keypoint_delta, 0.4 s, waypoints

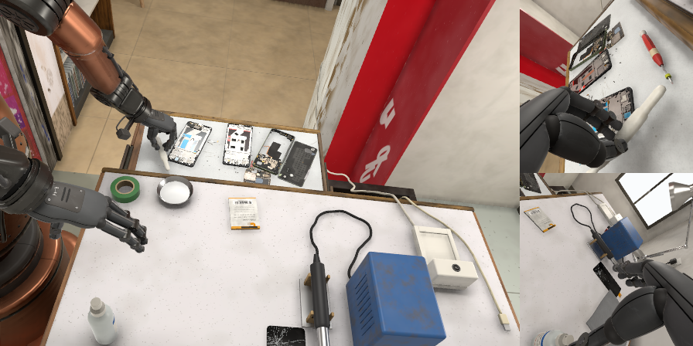R -153 512 307, 0 100 0, 100 0 8, 81, tips 13 -9 104, 19 104 97, 3 108 100, -12 105 96. L -130 790 749, 0 100 0, -96 0 -30, 7, tips 12 -25 104, 20 -45 105, 5 -44 106, -8 -37 47. Camera 836, 11 75 65, 99 -15 0

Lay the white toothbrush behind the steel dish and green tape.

R500500500t499500500i500501499m500500500r500499500 L504440494507500509495499493t500491498i500501500m500509495r500500500
